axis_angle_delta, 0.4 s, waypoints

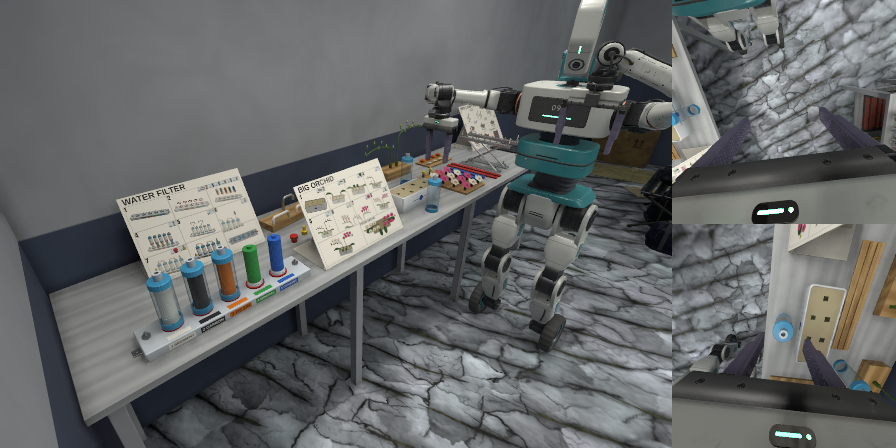R 441 -314 1044, 0 0 -100, 0 -100 0, 72. L 406 170 1186, 0 0 -100, 0 100 0, 128. Base. Camera 1686 478 1516, -57 -66 -48, -75 66 -2

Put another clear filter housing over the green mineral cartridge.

right position: -0.6 0.0 -7.6; rotation: 0.04 -0.11 0.99 0.5; gripper: 7.6
base: 0.0 0.0 0.0
